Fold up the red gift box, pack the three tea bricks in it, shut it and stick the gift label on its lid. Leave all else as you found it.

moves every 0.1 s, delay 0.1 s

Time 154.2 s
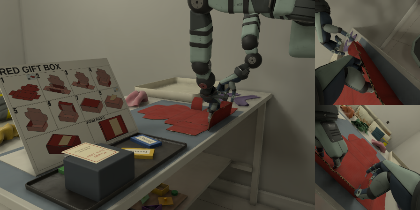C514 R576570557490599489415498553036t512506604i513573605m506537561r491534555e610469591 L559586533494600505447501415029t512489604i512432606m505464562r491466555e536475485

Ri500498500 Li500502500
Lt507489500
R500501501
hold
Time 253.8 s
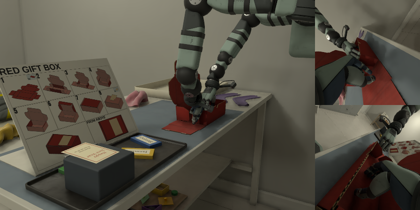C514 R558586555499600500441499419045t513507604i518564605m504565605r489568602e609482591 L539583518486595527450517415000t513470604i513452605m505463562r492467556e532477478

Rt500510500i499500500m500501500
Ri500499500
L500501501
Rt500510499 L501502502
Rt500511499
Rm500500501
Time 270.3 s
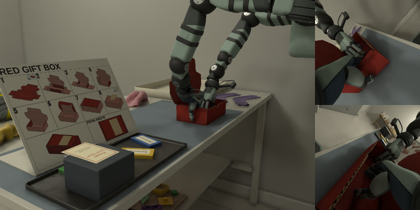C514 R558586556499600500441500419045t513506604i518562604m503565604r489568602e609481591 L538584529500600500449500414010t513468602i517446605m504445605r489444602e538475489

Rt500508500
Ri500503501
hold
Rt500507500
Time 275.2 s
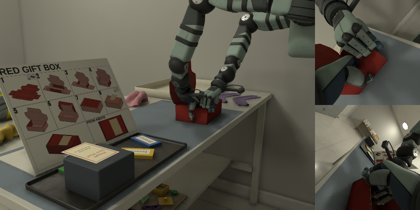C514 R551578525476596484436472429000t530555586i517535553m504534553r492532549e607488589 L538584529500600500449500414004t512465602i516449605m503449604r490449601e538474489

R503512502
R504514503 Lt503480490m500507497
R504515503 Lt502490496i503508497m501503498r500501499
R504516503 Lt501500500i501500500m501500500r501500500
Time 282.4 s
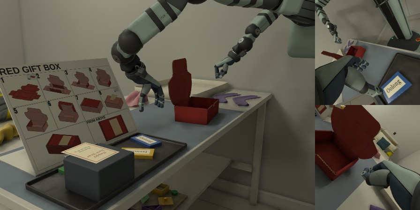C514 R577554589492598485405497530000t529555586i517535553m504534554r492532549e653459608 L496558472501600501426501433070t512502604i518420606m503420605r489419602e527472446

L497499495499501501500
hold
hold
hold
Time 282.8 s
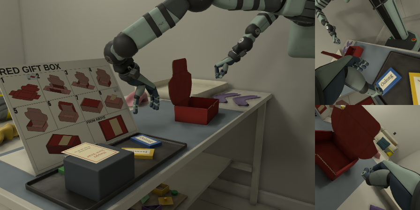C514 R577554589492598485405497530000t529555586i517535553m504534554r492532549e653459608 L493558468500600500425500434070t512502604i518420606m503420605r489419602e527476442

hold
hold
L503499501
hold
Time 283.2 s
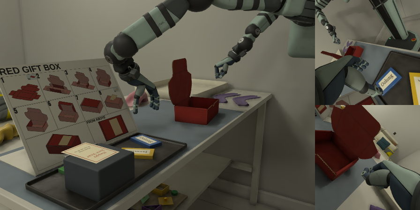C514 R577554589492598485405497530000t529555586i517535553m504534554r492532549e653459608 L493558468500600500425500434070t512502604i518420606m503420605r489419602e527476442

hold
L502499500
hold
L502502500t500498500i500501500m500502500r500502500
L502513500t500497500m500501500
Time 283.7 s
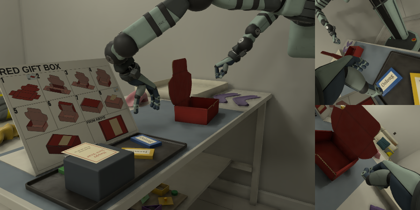C514 R577554589492598485405497530000t529555586i517535553m504534554r492532549e653459608 L493558468500600500425500434070t512502604i518420606m503420605r489419602e527476443

L502526501t501491501i500504501m500503500
L502541501t500499500i500499500m500501500
L502548502t500502500i500500499
L502540501i500500499
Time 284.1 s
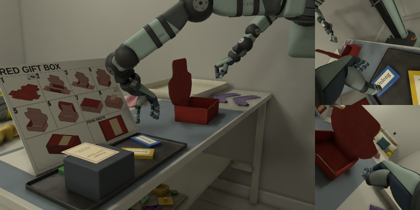C514 R577554589492598485405497530000t529555586i517535553m504534554r492532549e653459608 L493566469500600500425500434062t513496605i518422606m503422605r489421602e527485443

L502528500
L502520500
L502515500
L502507500
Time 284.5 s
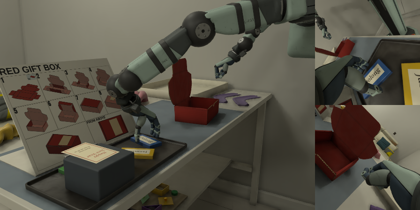C514 R577554589492598485405497530000t529555586i517535553m504534554r492532549e653459608 L493584469500600500425500434065t512500605i518422605m503422605r489421602e530499444

L502502500
Lr500498500
L502501500500500500500t500499500i500503501m500502501r500502500
Lt500496500i500506501m500505501r500505500
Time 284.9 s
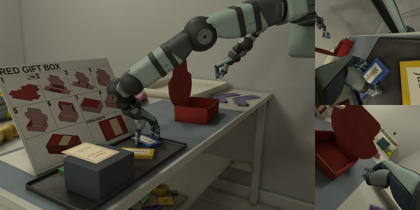C514 R577554589492598485405497530000t529555586i517535553m504534554r492532549e653459608 L493585469500600500425500434065t512500605i518422605m504422605r489423602e530502444

Li500505500
Lt500495500m500505501
Lt500493500i500505500m500508500r500505500
L502501499t500491500i500507500m500511500r500507500
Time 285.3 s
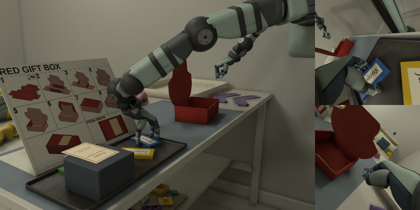C514 R577554589492598485405497530000t529555586i517535553m504534554r492532549e653459608 L494585469500600501425501434059t513497605i518427605m504424605r489428602e530502444

Lt500488500i500510500m500512500r500510500
Lt500489500i500511500m500512500r500511500
L501501498t500501500i500499500m500512500r500499500
Lm500512500
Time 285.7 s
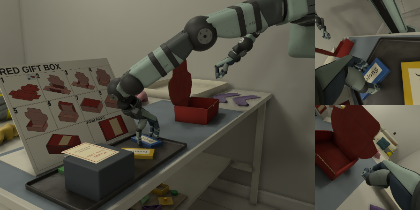C514 R577554589492598485405497530000t529555586i517535553m504534554r492532549e653459608 L494585469500600501424501434050t513493605i518432606m504430606r489434602e530501444

Lt500496500i500503499m500500499r501501500
Lt500488500i500508499m500502499r500502500
Lt501482498i500511498m500504498
L501494498t501481498m500506499r500503499
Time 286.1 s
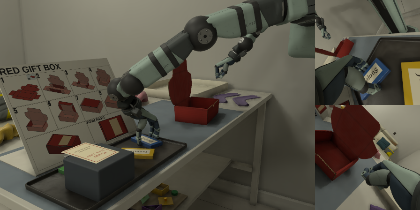C514 R577554589492598485405497530000t529555586i517535553m504534554r492532549e653459608 L494585469500600501425501434049t513494605i518433605m504432605r489434602e530502444

L501484499i500511499
L501467499
L503452498t500482498
L509445505500498500500
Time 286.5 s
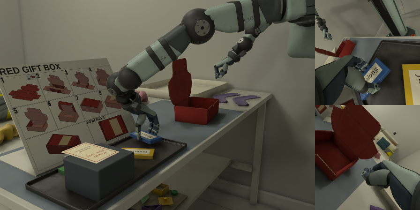C514 R576554589492598485405497530000t529555586i517535553m504534554r492532549e653459608 L493579469500600500425500434047t513493605i518433605m503433605r489434602e528494443

L517445516500496500500
L528457530500492500500
L538477544500488499500e511446541
L545492551500486499500
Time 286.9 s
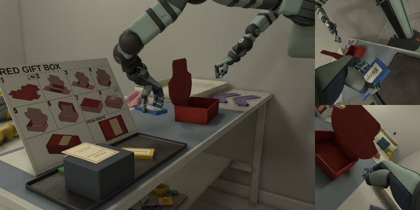C514 R577554589492598485405497530000t529555586i517535553m504534554r492532549e653459608 L499558475499600501429500429047t513493605i518433606m503434605r489434602e528468451

L548498551500486500500
L548499550500486500500
L547499551500486499500
L544500553500487499500
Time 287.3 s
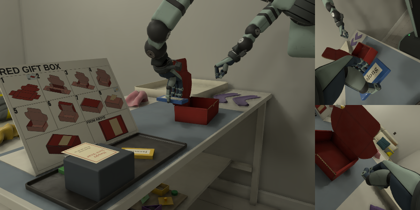C514 R577554589492598485405497530000t529555586i517535553m504534554r492532549e653459609 L518556497499600500445500416047t513493605i518433606m503434605r489434602e535452470

L541502556500490500500
L537504560500494500500
L532506563
L528508563501499500500
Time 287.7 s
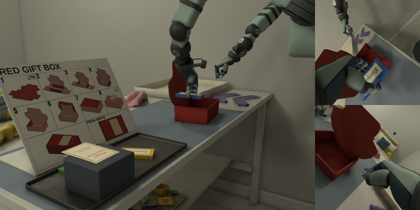C514 R577554589492598485405497530000t529555586i517535553m504534554r492532549e653459608 L534556518500600500458500409047t513493605i518433606m503434605r489434602e544448485

L527510562
L523511552t499482498
L516513537
L508511519e500515507
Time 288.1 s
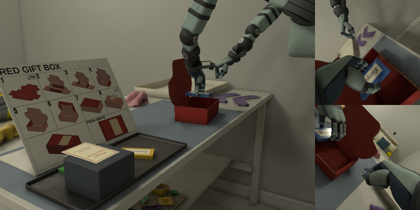C514 R577554589492598485405497530000t529555586i517535553m504534554r492532549e653459609 L547561548500600500459500409047t513493605i518433606m503434605r489434602e552454499

L503505505e497507500
L500500499
hold
hold
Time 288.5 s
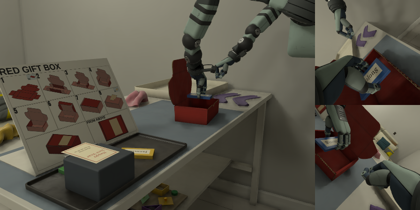C514 R577554589492598485405497530000t529555586i517535553m504534554r492532549e653459608 L549564553500600500460500409047t513493605i518434606m503433605r489434602e552458501

hold
hold
L499499497
hold
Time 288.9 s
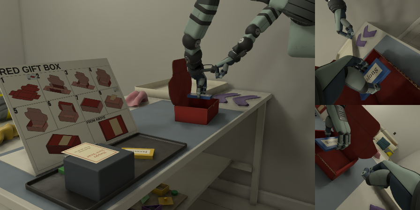C514 R577554589492598485405497530000t529555586i517535553m504534554r492532549e653459609 L549564553500600500460500409047t513493605i518434606m503433605r489434602e552458501

hold
hold
L500501499
L499510499
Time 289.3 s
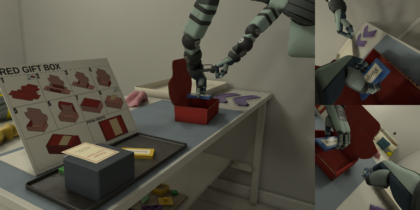C514 R577554589492598485405497530000t529555586i517535553m504534554r492532549e653459609 L549564553500600500459500409047t513493605i518434606m503433605r489434602e552458500

L499520499
L498530499
L498535499
L498531499
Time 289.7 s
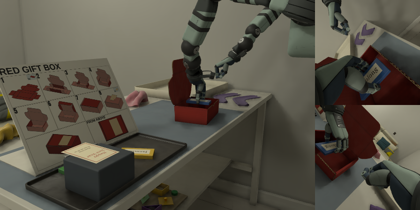C514 R577554589492598485405497530000t529555586i517535553m504534554r492532549e653459609 L548572553500600500459500409047t513493605i518434606m503433605r489434602e550465501

L498524499
R501499498 L498517499
L499513498t500486499i499508499m500504499r500502500
Lt500495500i500503500m500501500r500501500
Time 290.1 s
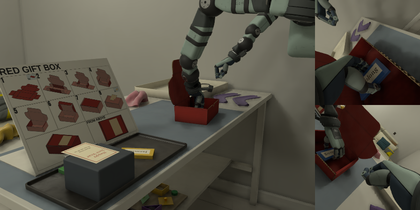C514 R577554589492598485405497530000t529555586i517535553m504534554r492532549e653459608 L547583553500600500459500409047t513493605i518434606m503433605r489434602e548476502

L500501498t500501500i500499500m500499500r500499500
hold
Li500499500m500499500r500499500
Lt500501500i500499500m500499500r500499500
Lt500503500i500497500m500497500r500497500
L501500499i500497500m500496500
Li500497500
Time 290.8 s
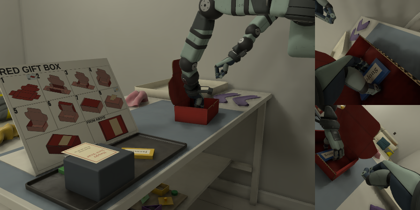C514 R577554589492598485405497530000t529555586i517535553m504534554r492532549e653459609 L547586553500600500459500409052t513496605i518431606m503431605r489432602e548478502

L500499499t500504500i500492500m500491500r500493500
L500498500t500506500i500487499m500487500r500490500
Lm500486499r500490500
Lt500502500i500496500m500496500
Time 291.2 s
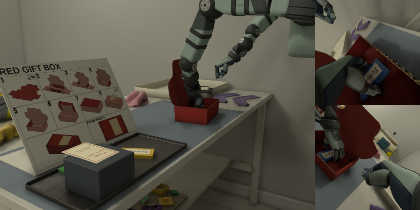C514 R577554589492598485405497530000t529555586i517535553m504534554r492532549e653459609 L547585553500600500460500409066t513501605i518423606m503422605r489425602e548478502

Lt500499500i500501500m500501500
Lm500504500
Lm500502500
L501497499
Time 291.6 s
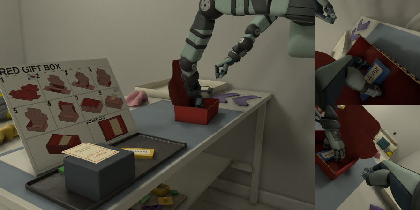C514 R577554589492598485405497530000t529555586i517535553m504534554r492532549e653459608 L547585554500600500459500409071t513502605i518419605m503418605r489419602e548478502

L501492499
L500473499
L499453498
L497444492
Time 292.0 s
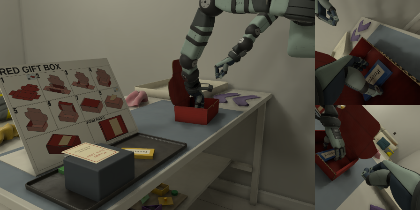C514 R577554589492598485405497530000t529555586i517535553m504534554r492532549e653459609 L547583553500600500460500409070t513502605i518420605m503419605r489419602e549473502

L494447484500499500500
L487464465500497500500
L481482448500495499500
L476491439500495499500
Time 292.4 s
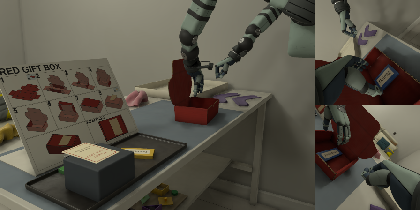C514 R577554589492598484405497530000t529555586i517535553m504534554r492532549e653459609 L544560546499600501461500408070t513502605i518420605m503419605r489419602e550453496

L475493437500495500500
L475494438499495500500
L475495439499495500500
L473497443500495500500
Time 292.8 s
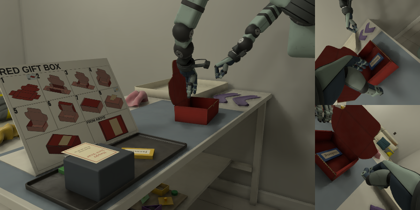C514 R577554589492598485405497530000t529555586i517535553m504534554r492532549e653459609 L533557520500600500469500405070t513502605i518420605m503419605r489419602e543447482

L473499447500496500500
L472501449500496500500
L472502450500496500500
L471503450499496500500
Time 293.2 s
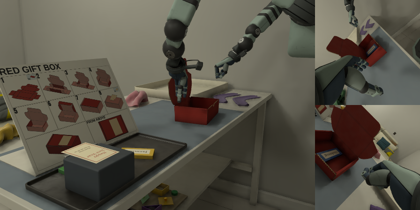C514 R577554589492598485405497530000t529555586i517535553m504534554r492532549e653459609 L522556497500600501475501403070t513502605i518420605m503419605r489419602e537447466

L469502450499496500500
L469502450500496500500
L470502450500496500500
L470503451500496500500
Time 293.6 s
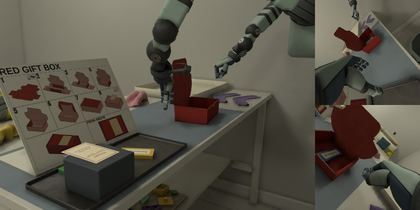C514 R577554589492598485405497530000t529555586i517535553m504534554r492532549e653459609 L508557476500600500481500402070t513502605i518420605m503419605r489419602e532452451

L471503452500496500500
L471502454500496500500
L473501458500496500500
L480500467500497501500
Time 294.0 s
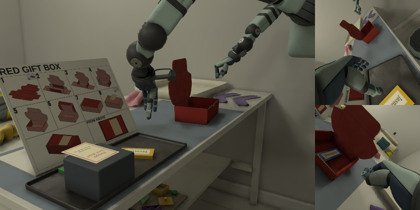C514 R577554589492598485405497530000t529555586i517535553m504534554r492532549e653459609 L495559455500600501487501401070t513502605i518420605m503419605r489419602e531461435

L487500478499498501500
L494499490
hold
hold
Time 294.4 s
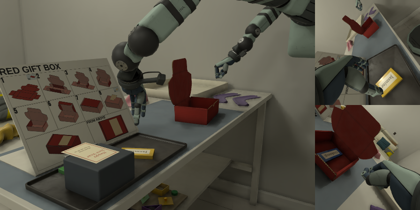C514 R577554589492598485405497530000t529555586i517535553m504534554r492532549e653459609 L488559445500600500490500401070t513502605i518420605m503419605r489419602e532468427

hold
hold
hold
L502499501
L502499502
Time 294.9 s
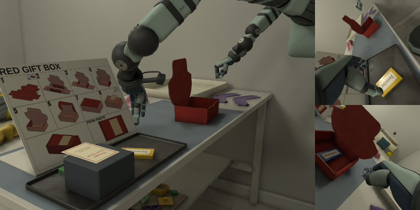C514 R577554589492598485405497530000t529555586i517535553m504534554r492532549e653459609 L489559445500600500490500401070t513502605i518420605m503419605r489419602e532467427

L502499502
hold
hold
hold
L501511500t500499500i500501500m500501500r500501500
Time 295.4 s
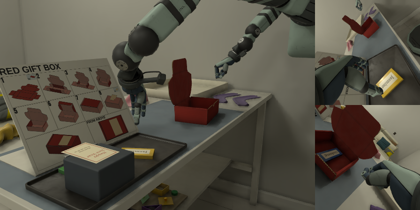C514 R577554589492598485405497530000t529555586i517535553m504534554r492532549e653459609 L489559445500600500490500401070t513502605i518420605m503419605r489419602e532467427

L501525501501499500500
L500540500
L499547501500499500500
L500540500
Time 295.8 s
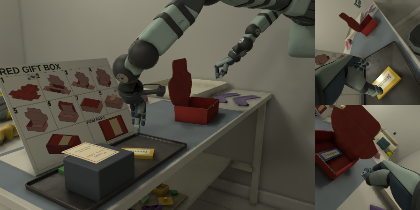C514 R577554589492598485405497530000t529555586i517535553m504534554r492532549e653459609 L488569446500600501491501400068t513501605i518420605m503420605r489420602e531477426

L501528500500499501500
L502520501
L502515501
L502507500
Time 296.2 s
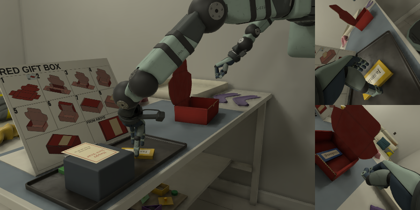C514 R577554589492598485405497530000t529555586i517535553m504534554r492532549e653459609 L488583446500600500492500400068t513501605i518420605m503420605r489420602e532491426

hold
L502500500
Lt500499500i500503501m500502501r500502500
Lt500496500i500507501m500506501r500505500
Lt500494500i500508500m500507500r500507500
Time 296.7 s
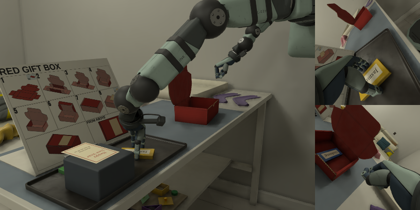C514 R577554589492598485405497530000t529555586i517535553m504534554r492532549e653459609 L488585446499600501492501400068t513501605i518421605m503420605r489420602e532493425

Lt500492500i500509500m500510500r500509500
Lt500490500i500509500m500512500r500510500
Lt500489500i500511500m500512500r500510500
Lt500489500i500511500m500512500r500511500
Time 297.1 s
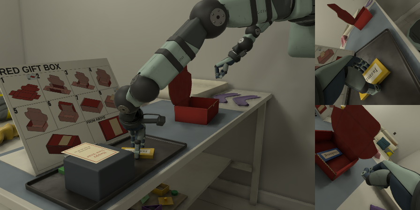C514 R577554589492598485405497530000t529555586i517535553m504534554r492532549e653459609 L488585446499600501492501400053t513494605i518430606m503428605r489430602e532493425

Lt500499500i500500499m501500500r501500500
Lt500492499i500501499m500500499r501501500
Lt499484499i500504499m500501499r500501500
Lt500481498i500508499m500504499
